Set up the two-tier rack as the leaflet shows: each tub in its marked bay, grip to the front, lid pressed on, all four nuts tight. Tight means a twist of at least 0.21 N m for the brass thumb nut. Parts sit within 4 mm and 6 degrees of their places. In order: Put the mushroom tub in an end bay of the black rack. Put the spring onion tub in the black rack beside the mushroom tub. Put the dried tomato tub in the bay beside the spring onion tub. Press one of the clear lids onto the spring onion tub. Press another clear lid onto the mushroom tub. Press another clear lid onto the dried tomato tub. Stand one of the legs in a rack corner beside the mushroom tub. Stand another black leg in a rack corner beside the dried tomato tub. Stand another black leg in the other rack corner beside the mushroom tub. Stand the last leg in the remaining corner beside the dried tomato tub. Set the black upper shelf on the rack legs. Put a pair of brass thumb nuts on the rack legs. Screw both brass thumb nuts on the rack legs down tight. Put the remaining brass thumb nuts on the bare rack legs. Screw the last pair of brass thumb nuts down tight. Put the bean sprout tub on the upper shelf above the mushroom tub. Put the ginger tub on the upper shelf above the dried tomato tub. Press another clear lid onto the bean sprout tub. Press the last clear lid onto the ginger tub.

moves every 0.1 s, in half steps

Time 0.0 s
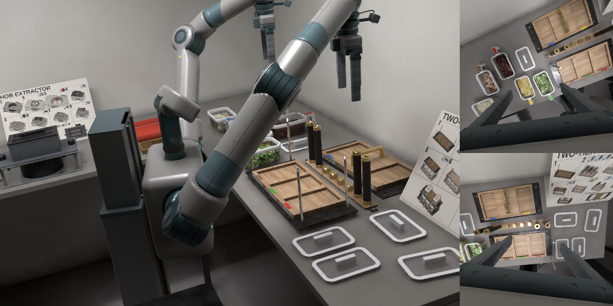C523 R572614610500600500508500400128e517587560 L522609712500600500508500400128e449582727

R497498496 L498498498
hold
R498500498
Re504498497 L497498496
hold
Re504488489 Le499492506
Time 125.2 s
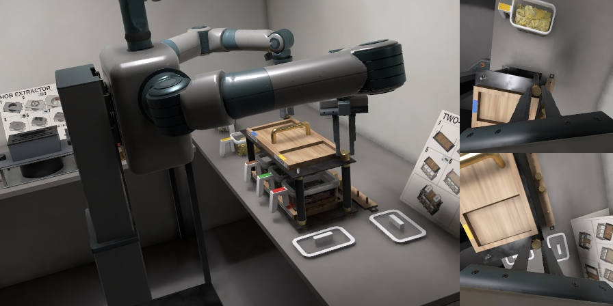C523 R563651588500600500599500483027e564566504 L531651682500600500581500559027e460583728

R500500498500630500500 L500500498500632500500
R500500498500640500500e499490508 L502500498500642500500
R500498498500644500500 L502500498500644500500
R500498498500644500500 L502498498500644500500e508498497
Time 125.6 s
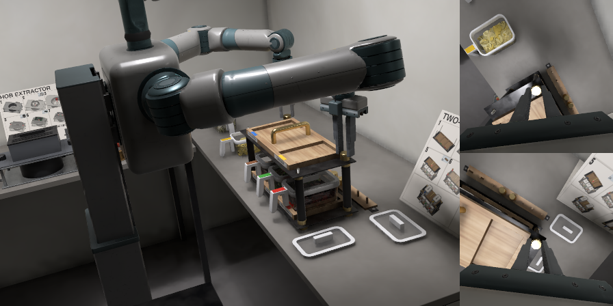C523 R563651588500600500557500418027e564564504 L531651682500600500599500484027e460583728

R498498498500646500500 L502498498500646500500
R498498498500644500500 L504498497500646500500e510490496
R498496498500644500500 L504498497500646500500
R498496498500644502500e499490504 L504498497500646500500
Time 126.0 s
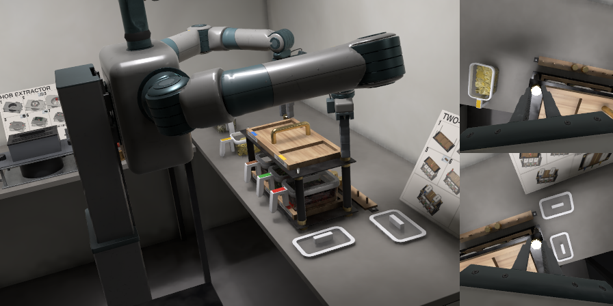C523 R563651587501600500476500403027e564563505 L531651682499600500553500415027e460582728

R498496500500646502500 L504498497500646498500
R498496500500646502500 L504496497500646498500
R498496500500646500500e499490508 L503496495499646496500
R498496502500644500500 L503496495500646498500
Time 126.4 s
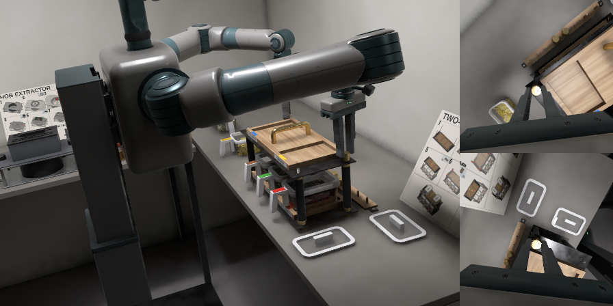C523 R563652587500600500411500455027e564561505 L531651682499600500471500404027e460582728

R498496502500644500500e498484511 L503496495500644498500e502496498
R498496502502644500500 L503496493498644498500
R500496502502644500500 L503496493498646498500
R500496502502646500500e498488502 L503496493498646498500e504498499
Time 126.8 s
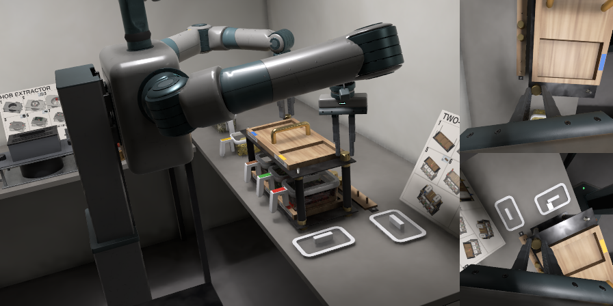C523 R563652587500600499407500537027e563559506 L531651682499600501409500459027e460581728

R500496502502646500500 L503496493498646500500
R500496502502646498500 L503496493498646500500
R502496502502646498500e497484507 L503494493498646500500e506496497
R502494502502644498500 L501494494498646500500
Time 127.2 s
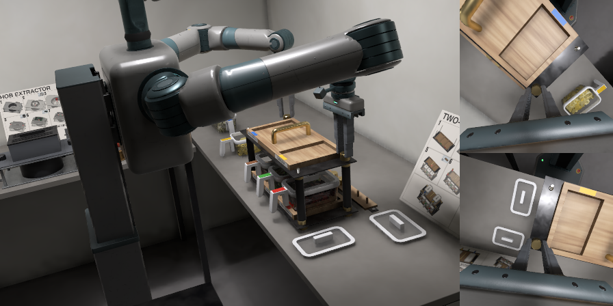C523 R563652587499600500468500595027e563557507 L531651682500600501409500542027e460581728

R502494502502644498500 L501494494498646500500
R502494502500644498500 L501494494500646500500
R502494502500646498500e496480513 L501494494500646500500e505496495
R502494500500646498500 L501494496500646500500
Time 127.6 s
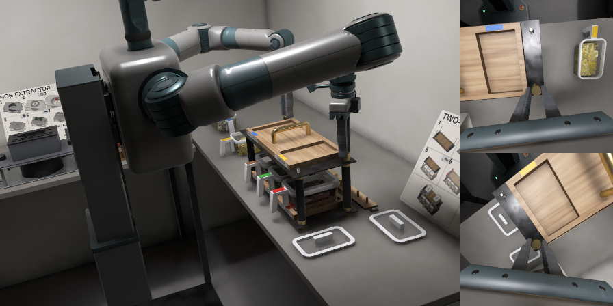C523 R563652588499600500550500587027e562554507 L531651682500600500472500596027e460581728

R502494500500644498500 L501494496500644500500
R502494500500612498500 L501494496500612500500
R502494500500564500514 L501494496500564498515
R502494498500526500512 L501494496500526498512
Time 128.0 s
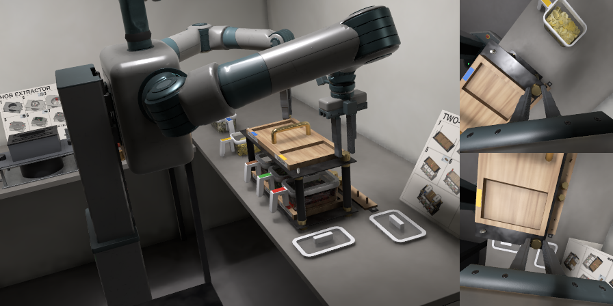C523 R563652588500600500592500539033e562551509 L531651682499600500536500593027e460581728

R499498496500504500500 L500496498500506500500
R497498494500466500500e500500502 L498496498500468500500e504496499
R495494495500420500500 L498494498500420500500
R495494495500380500500 L498492498500380500500
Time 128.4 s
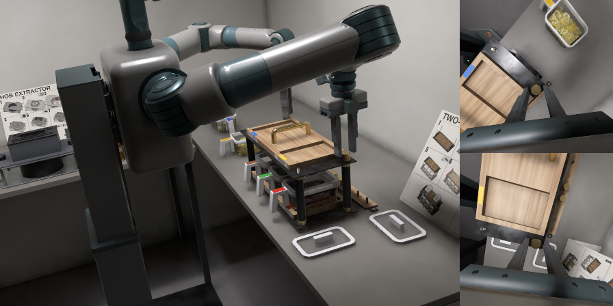C523 R563651588500600500587500549039e562551509 L532651682500600500526500597039e460580728

R495496497500362500500 L498494498500362500500e502500500
R497498496502356500500 L498496498500356500500
R500496498502356500500 L498498498500354500500
R499498496502356500500e503520495 L498500498500354500500e504502499
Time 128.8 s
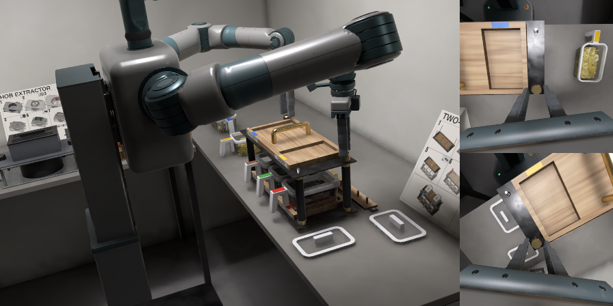C523 R563650587500600500523500597039e562554507 L532650682500600500446500584039e460580728

R500498498500356500500 L498498498500356500500
R500498498500354498500 L498498498502356500500
R498498498500354500500 L497498496502356500500
R498498498502354500500e503516495 L497498496502354500500e506500499
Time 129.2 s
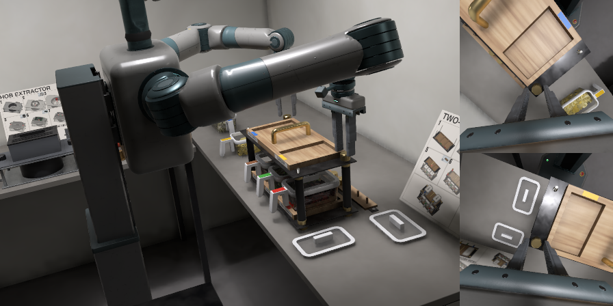C523 R563650588500600500441500581039e563557506 L532650682500600500401500515039e460581728

R497498496500356500500 L499498496500354500500
R498496498502356500500 L500496498500356500500
R498498498500356500500 L498498498500356500500
R497500496500356500500e502516500 L498498498500356500500e503500495
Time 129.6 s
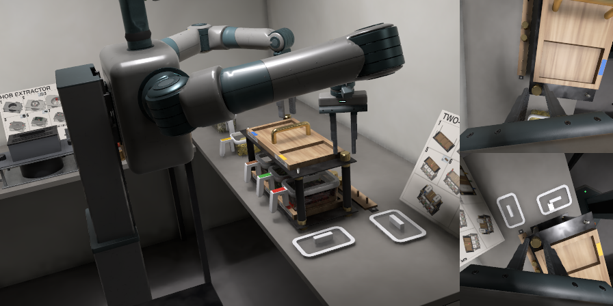C523 R563650587500600500400500509039e563559505 L532650682500600500424500435039e460581728

R499500496500356500500 L498498498500354500500
R500498498500356500500 L499496496500354500500
R498498498500356500500e502512502 L497498496500356500500
R498498498500354500500 L497498496500356500500
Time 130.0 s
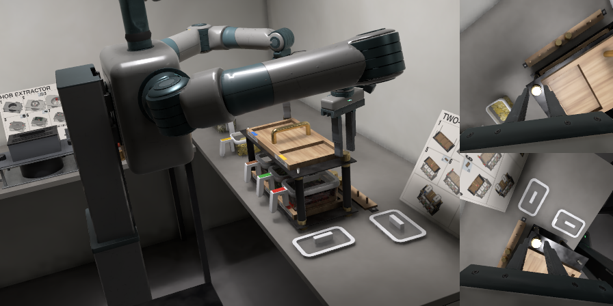C523 R563650587500600500427500431039e564562505 L531650682500600500500500400039e460581728

R498498498500354500500 L498498498500356500500e508498497
R498498498500354500500 L498496498500356500500
R498500498500356500500e502512502 L500498498500356500500
R498502498500356500500 L500500498500354500500
